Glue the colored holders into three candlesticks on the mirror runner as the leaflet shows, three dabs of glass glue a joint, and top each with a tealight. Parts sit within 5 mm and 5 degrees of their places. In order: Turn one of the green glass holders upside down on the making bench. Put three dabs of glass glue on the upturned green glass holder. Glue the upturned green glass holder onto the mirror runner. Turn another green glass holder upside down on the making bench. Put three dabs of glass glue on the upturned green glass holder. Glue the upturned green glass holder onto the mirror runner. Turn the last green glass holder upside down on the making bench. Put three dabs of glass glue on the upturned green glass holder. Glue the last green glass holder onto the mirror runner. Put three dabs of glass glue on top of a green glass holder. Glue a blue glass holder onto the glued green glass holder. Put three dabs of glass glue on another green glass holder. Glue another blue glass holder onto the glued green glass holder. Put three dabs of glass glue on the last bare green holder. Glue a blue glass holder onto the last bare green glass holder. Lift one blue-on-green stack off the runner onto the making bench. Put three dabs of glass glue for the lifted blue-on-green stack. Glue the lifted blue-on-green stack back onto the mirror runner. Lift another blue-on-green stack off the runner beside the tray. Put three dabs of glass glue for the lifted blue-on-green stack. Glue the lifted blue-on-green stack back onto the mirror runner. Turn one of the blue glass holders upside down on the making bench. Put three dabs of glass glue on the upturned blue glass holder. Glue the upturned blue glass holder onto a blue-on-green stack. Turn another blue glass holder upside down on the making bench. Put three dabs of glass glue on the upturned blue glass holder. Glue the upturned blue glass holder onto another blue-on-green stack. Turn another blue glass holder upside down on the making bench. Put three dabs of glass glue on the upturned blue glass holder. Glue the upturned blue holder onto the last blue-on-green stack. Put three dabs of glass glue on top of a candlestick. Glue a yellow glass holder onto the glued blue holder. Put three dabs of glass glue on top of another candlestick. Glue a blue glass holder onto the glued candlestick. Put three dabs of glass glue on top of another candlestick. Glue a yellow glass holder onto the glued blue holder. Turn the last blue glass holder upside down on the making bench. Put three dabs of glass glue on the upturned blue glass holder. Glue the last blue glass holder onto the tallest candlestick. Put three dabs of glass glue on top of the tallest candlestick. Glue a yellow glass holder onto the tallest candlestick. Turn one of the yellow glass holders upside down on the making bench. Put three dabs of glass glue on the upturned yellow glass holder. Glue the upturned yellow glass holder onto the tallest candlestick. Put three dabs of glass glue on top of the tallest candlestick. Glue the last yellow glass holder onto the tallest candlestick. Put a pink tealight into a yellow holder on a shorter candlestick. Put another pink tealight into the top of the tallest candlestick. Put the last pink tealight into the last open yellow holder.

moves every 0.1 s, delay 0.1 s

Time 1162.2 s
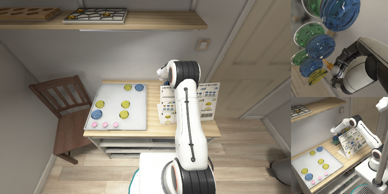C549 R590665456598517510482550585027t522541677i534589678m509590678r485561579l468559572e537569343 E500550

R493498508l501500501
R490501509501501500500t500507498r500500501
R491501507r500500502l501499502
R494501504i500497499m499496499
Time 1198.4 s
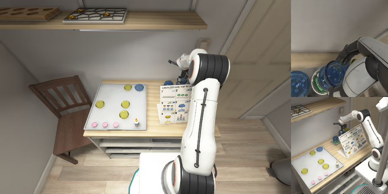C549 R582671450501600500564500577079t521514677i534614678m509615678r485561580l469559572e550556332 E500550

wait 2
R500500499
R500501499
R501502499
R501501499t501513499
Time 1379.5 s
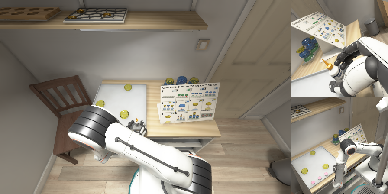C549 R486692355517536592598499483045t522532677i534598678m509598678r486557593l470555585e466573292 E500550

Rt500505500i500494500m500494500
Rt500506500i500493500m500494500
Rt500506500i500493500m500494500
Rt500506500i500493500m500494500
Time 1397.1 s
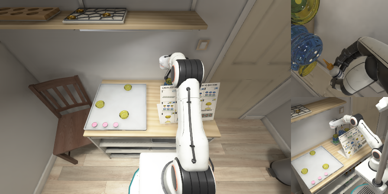C549 R595648457595530492498530596027t522539677i535587679m509588678r486561580l469559573e538566340 E500550

R471493493495496496500t501508498r500499501
R461501490493495493500r500499502
R453507486491494491500l501499501
R451508484490493490500
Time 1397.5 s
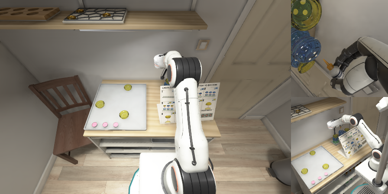C549 R583645455597524496494537593027t522539677i534587678m509588678r486560581l469559573e533563338 E500550

R451508483488493490500r500500501l501499501
R453508482488493490500
R456507480488493489500
R460506479488494489500
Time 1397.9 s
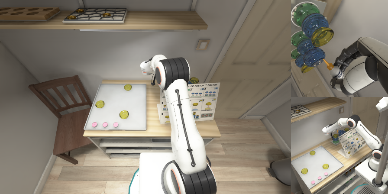C549 R562648449599509505491553584027t522539677i534587678m509588678r486560582l470558575e522562336 E500550

R463506477488494489500
R465505477488494489500
R468504477488494489500
R470504477488495489500
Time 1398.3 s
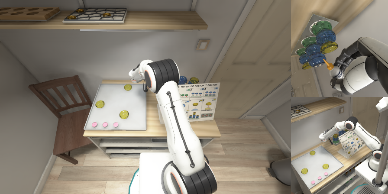C549 R544650440598494516492569572027t522539677i534587678m509588678r486560583l470558575e513563333 E500550

R472505477488495489500
R474506477487495489500
R476505477487495489500
R477504478487496490500
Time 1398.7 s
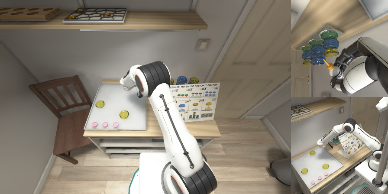C549 R531651431594482528499582558027t522539677i534587678m509588678r486560583l470558575e506563330 E500550

R479503478487496490500
R480502478487496489500
R482502478488496489500
R483502479488496490500
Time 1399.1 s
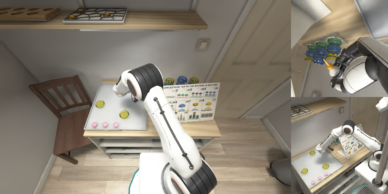C549 R521653422588474540509591540027t522539677i534587678m509588678r486560583l470558575e500564327 E500550

R484503479487496490500i499497499r500499501l500500501
R484504479487496489500
R485504479487496489500
R486503480487496490500
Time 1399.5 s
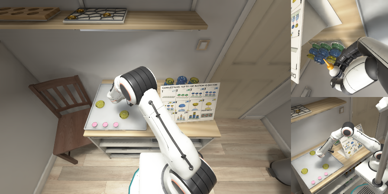C549 R512654414580469552522595523027t522539677i534587678m509588678r486559583l469558575e495564324 E500550

R486502480487496490500
R487503480487496490500
R487503479487496489500
R487503480487495490500
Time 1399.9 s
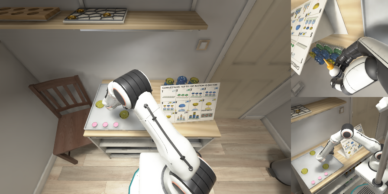C549 R505656406570469564536593505027t522539677i534587678m509588679r486559584l469558576e490565320 E500550

R489504481487496490500
R490504481487496490500
R490504481487495490500
R491504480487495490500
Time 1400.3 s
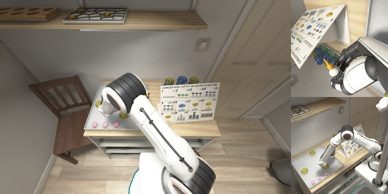C549 R499658399560474575550586490027t522539677i534587678m509588679r486559584l469558576e486565316 E500550

R491504480487495490500
R491505481487496490500
R492505480487496490500
R493505479487495490500
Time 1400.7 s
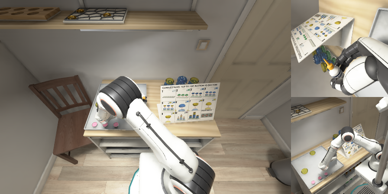C549 R494661391550482585564574478027t522539677i534587678m509588679r486559584l469558576e483565312 E500550

R494505479487494490500
R494506480487495490500
R494507481487495490500
R495507482488495491500
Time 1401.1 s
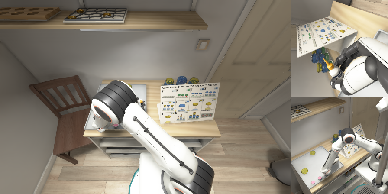C549 R490665382541493591576557470027t522539677i534587678m509588679r486559584l469558576e479564307 E500550

R496507480487494491500
R497507480487494491500
R498507479487494491500
R498507479487493490500
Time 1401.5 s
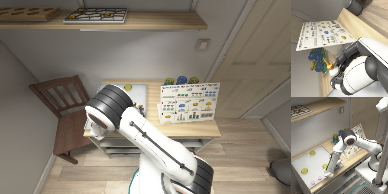C549 R487669374532507595586539468027t522539677i534587678m509588679r486559584l469558576e477564302 E500550

R499507478487493490500
R499507479487494491500
R500508480487493491500
R501508481488493491500
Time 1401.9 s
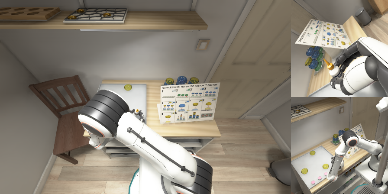C549 R486673364524522595594520472027t522539677i534587678m509588678r486559584l469558576e475562296 E500550

R502508482489494491500
R503509484490495492500
R503512488492496495500
R501514493495497497500
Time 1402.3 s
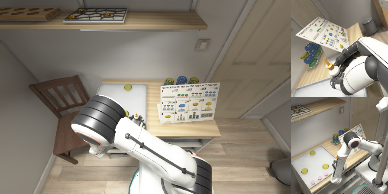C549 R486678356518535592598502480027t522539677i534587678m509588678r486559584l469558576e474562291 E500550

R501516497
R501517500499500500500
R501515501
R501512501
